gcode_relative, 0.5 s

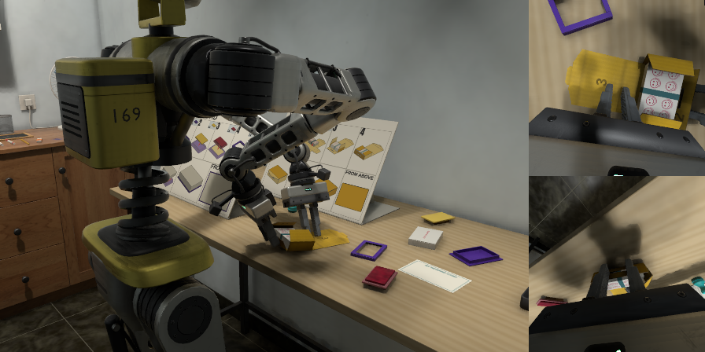R 297 20 28, 39 -11 -91, 25 97 0, 30. L 417 2 16, -10 -41 -91, -97 26 -1, 16. Base. Camera -330 -755 461, 60 76 -27, 78 -62 -1

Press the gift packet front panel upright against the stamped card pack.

T1 G91 G1 X3.3 Y-1.3 Z-0.2 A-0.1 B-0.3 C0.0 S30.0
T2 G91 G1 X0.0 Y0.0 Z0.0 A0.0 B0.0 C0.0 S16.5
